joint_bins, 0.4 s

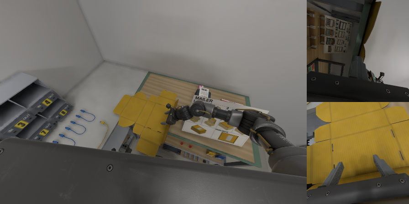R joints 51 27 -89 94 -37 -22 58, 460 -35 73, 15 54 -83, 97 -26 0, 80. L joints -6 17 -83 48 81 21 -32, 313 198 -10, 96 -26 0, 0 0 100, 0. Torso joints 904. Base. Head 7 56. Camera 120 8 788, 55 7 -83, 12 -99 0

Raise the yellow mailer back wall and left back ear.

122 114 126 103 137 134 116 185 128 128 128 128 128 128 128 0 128 128 128 128 128 128
